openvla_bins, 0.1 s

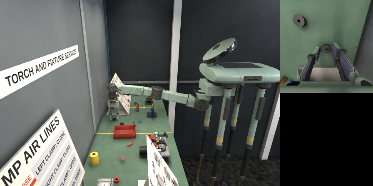R -205 194 1482, 1 94 35, -100 1 0, 37. Base. Camera 730, -1 -94 -35

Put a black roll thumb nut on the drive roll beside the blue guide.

128 128 128 128 128 128 32 128 128 128
